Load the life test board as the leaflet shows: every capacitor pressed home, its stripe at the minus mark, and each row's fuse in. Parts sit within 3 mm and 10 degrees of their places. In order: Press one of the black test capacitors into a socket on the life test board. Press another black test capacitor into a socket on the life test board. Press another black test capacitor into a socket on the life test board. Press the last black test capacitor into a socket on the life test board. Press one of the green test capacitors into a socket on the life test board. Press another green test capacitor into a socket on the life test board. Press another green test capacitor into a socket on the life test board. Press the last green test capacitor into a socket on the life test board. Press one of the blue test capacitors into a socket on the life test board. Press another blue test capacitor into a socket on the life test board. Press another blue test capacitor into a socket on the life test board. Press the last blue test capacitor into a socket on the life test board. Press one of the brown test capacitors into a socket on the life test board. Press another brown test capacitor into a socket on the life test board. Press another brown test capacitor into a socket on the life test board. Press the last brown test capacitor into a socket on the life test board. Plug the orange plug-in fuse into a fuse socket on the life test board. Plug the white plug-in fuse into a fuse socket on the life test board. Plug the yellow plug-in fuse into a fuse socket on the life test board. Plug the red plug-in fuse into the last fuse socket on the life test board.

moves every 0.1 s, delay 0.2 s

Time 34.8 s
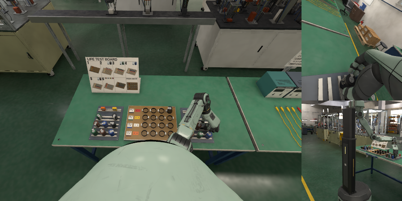C555 R599716346499600500575501434046t520524649i530588650m508588650r487548580e528647290 E500555

R499502500
hold
R500500500
Rt500502500i500497500m500498500
Rt500505500i500494500m500494500
Ri500494500
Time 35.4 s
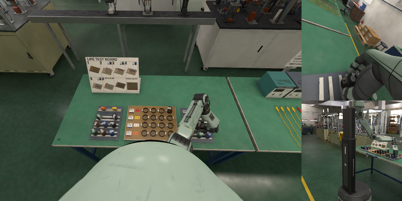C555 R599717346499600500575501434045t520524649i530588650m508588650r487548580e528647291 E500555

Rt500504500i500493499m500494499
Rt500504500i500493499m500494499
Rm500495500
Rt500504500i500499500m500496500
Rt500504499i500499500m500499500
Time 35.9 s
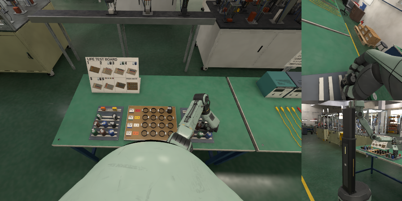C555 R599717346499600500575501434030t520529649i530578650m508579650r487548580e528647291 E500555

Rt501516496i499493498m500494497r500501497
Rt502526492i499487496m499489495r500500496
Rt503529490i498485495m499487494
Rm499486495r500500497
Rt502528491i498485495r500500497
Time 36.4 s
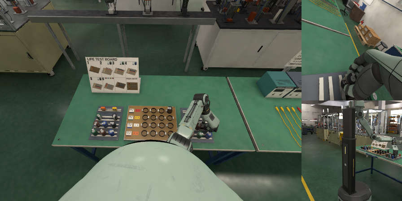C555 R599717346499600500575501434026t520533648i531578650m507578649r487548576e528647291 E500555

Rr500500497
Rr500500497
R500499500r500501497
R500495500
R499490500r500501497
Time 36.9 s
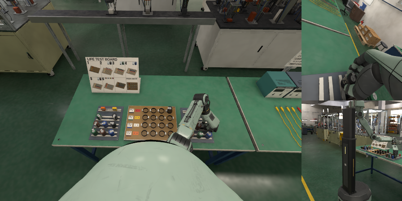C555 R599716346499600500575501434025t520533648i531577649m507577649r487549572e528647291 E500555

R499483500
R500476500
R497469500500498500500r500502498
R493466501500494500500
R487471504500489500500
